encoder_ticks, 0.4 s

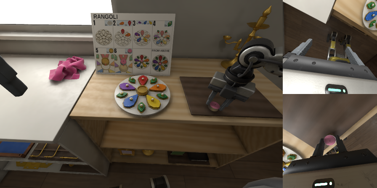R joints 69 83 -70 123 -93 90 -94, 338 -346 42, 1 0 -100, -72 -69 -1, 37. L joints 128 60 -85 124 -52 109 -108, 282 219 264, 0 0 -100, 0 -100 0, 110. Torso joints 329. Base. Head -10 46. Camera 119 -14 384, 68 -12 -72, -17 -98 0
2832,2995,1249,3451,993,3073,975,37,3500,2725,1083,3453,1460,3288,815,110,329,0,0,2048,1935,2572

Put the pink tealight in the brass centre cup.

2851,2996,1269,3450,1017,3105,974,32,3500,2725,1083,3453,1460,3288,815,110,329,0,0,2048,1936,2571
